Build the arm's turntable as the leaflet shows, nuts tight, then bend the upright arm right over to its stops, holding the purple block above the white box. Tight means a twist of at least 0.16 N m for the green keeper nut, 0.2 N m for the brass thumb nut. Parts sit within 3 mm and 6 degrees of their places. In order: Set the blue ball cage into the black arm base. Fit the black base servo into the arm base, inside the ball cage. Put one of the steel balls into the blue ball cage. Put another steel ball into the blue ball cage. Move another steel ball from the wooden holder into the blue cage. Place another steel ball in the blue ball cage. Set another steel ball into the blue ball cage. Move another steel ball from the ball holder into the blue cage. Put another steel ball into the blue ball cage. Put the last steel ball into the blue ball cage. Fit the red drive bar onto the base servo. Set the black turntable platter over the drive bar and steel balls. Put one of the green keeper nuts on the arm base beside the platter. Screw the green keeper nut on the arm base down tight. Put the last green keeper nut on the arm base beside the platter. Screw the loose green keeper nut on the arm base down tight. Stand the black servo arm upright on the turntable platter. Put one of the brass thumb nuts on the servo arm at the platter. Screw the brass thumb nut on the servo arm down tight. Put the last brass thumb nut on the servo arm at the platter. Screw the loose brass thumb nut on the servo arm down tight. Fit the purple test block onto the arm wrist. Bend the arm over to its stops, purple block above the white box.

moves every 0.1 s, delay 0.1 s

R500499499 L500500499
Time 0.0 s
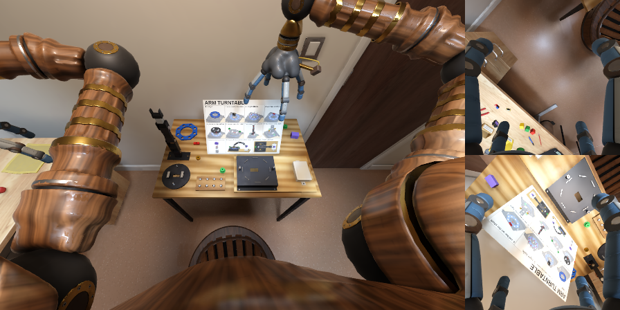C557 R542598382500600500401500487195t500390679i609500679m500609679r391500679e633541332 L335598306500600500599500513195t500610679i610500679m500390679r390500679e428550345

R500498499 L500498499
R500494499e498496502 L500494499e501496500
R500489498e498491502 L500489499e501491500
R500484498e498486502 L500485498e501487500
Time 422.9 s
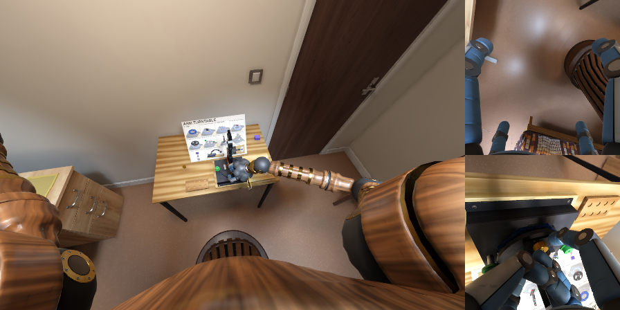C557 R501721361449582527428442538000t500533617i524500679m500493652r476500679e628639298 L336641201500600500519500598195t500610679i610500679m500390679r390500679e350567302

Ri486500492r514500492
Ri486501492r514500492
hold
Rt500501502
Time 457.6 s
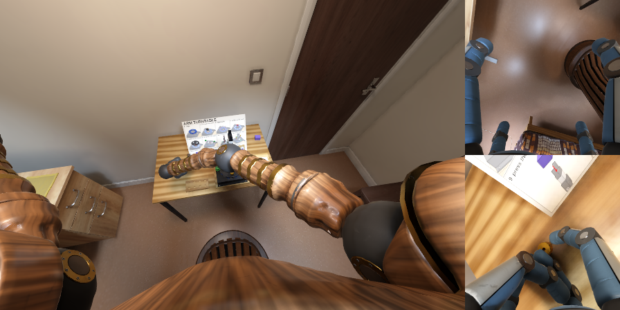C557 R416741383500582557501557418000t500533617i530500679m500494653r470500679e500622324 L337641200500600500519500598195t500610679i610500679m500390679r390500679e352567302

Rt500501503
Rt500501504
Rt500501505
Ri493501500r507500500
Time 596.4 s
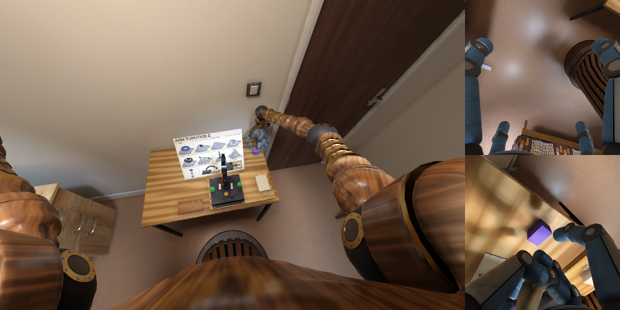C557 R545731415500598479502479402000t500533617i537500679m500494652r463500679e585619345 L336641200500600500519500598195t500610679i610500679m500390679r390500679e350567301

R500524499
R501515499t500501502
R501507498
R501502499501499500500
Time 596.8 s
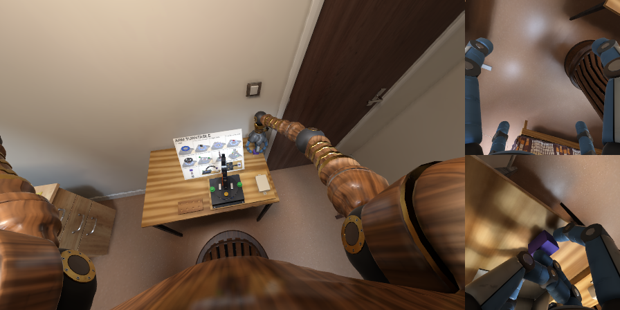C557 R546741415500598478502478402000t500533617i537500679m500494652r463500679e579622344 L336641200500600500519500598195t500610679i610500679m500390679r390500679e350567301

hold
Rt500501503
Rt500501504
Rt500501505
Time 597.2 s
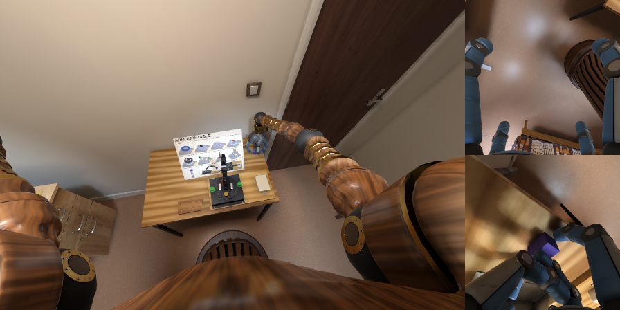C557 R545741415500598479503479402000t500533617i537500679m500494652r463500679e578622344 L336641200500600500519500598195t500610679i610500679m500390679r390500679e350567301

R501498498
hold
Rt500501502
hold
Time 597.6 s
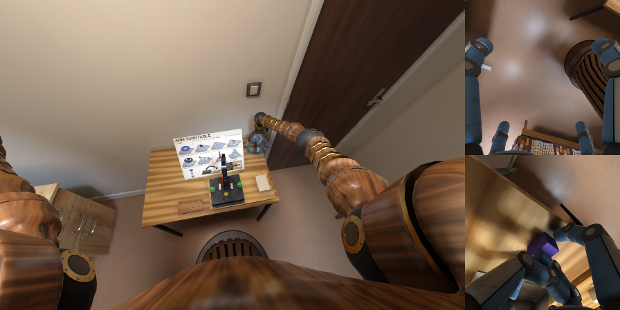C557 R546741415501598479503479402000t500533617i537500679m500494652r463500679e579622344 L336641200500600500519500598195t500610679i610500679m500390679r390500679e350567301

hold
Ri493500501r507500501
Rt500501503
Rt500501504i493500501r507500501
Rt500501505i493500500r507500500
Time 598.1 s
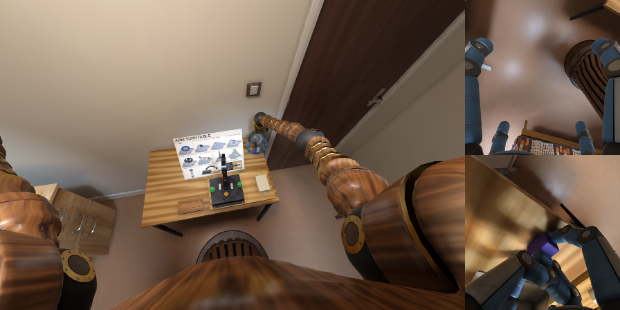C557 R546741415501598479503479402000t500533617i532500680m500494652r468500680e579622344 L336641200500600500519500598195t500610679i610500679m500390679r390500679e350567301

Ri493500500r507500500
Ri493500500r507500500
Rt500501502i493500500r507499500
Ri493500500r507499500
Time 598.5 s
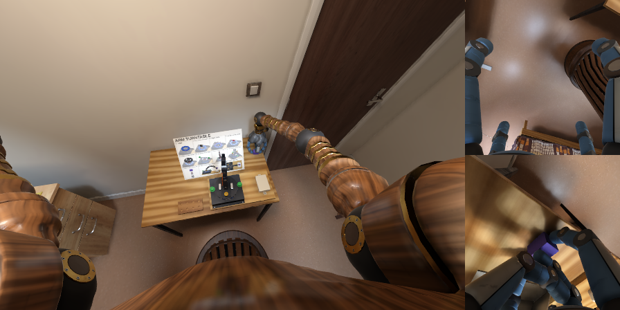C557 R546741415501598479503479402000t500533617i529500682m500494652r471500682e579622344 L336641200500600500519500598195t500610679i610500679m500390679r390500679e350567301

Rr507499500
Ri492500499r509499499
Rt500501503i491500498r509499498
hold
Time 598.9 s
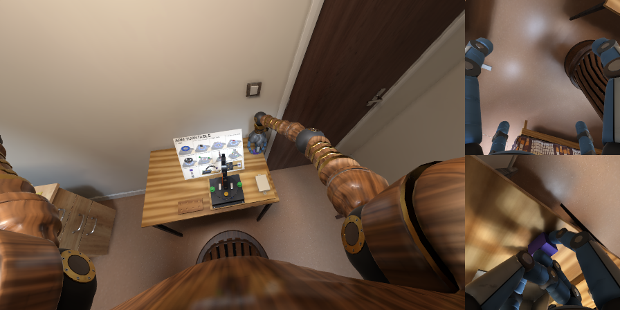C557 R546740416501598479503479402000t500533617i528500684m500494652r472500684e579622344 L336641200500600500519500598195t500610679i610500679m500390679r390500679e350567301

R501500498
R501495498
R501488498
R502477498e516489503
R502467497e521484503
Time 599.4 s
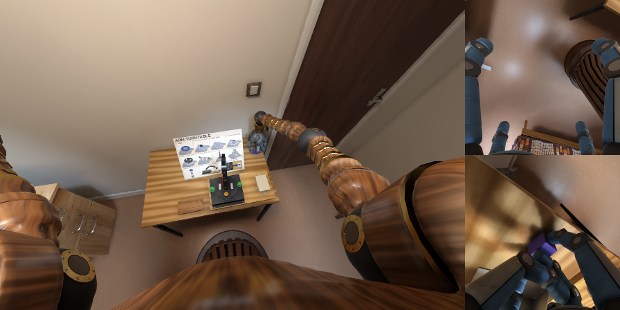C557 R546737415501598479503479402000t500533617i527500684m500494652r473499684e585620344 L336641200500600500519500598195t500610679i610500679m500390679r390500679e350567301

R501454498e525480503
R500445498e525477504
R500440497e524475504
R499439496e521474503
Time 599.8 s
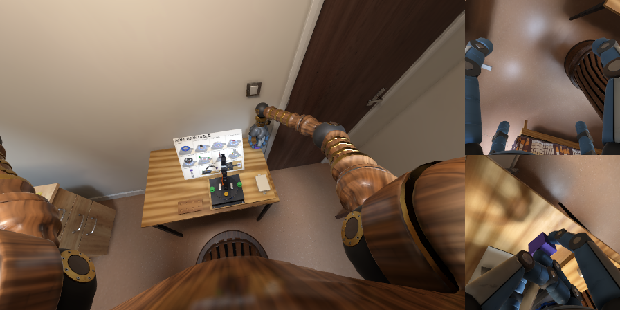C557 R545716415501598480503480402000t500533617i527500684m500494652r473499684e599610345 L336641200500600500519500598195t500610679i610500679m500390679r390500679e350567301

R498439495e517473504
R497439494e514473505
R496438492e512473505
R495439491e510474504
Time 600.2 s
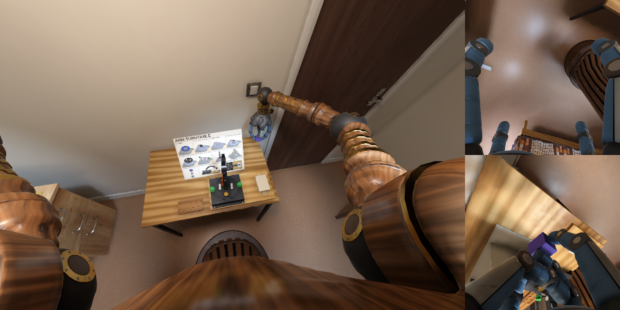C557 R544690412501598481503481402000t500533617i527500684m500494652r473499684e608598345 L336641200500600500519500598195t500610679i610500679m500390679r390500679e350567301

R493439489e508474504
R493440487e507474504
R491443486e505474504
R489447484e502477504
